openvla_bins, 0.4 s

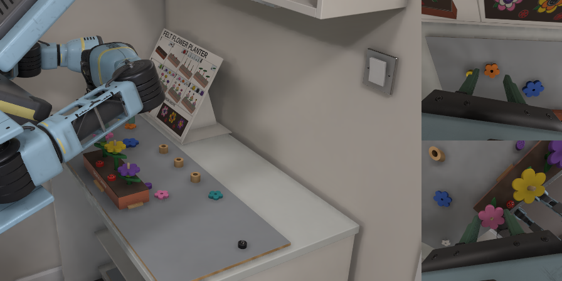R -301 -23 1535, -1 90 44, 1 44 -90, 51. L -271 -81 1827, -1 90 44, 34 42 -84, 54. Base. Camera 784, 1 -90 -44

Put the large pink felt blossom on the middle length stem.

128 135 132 128 126 127 108 128 128 128 128 128 128 125 128 128 128
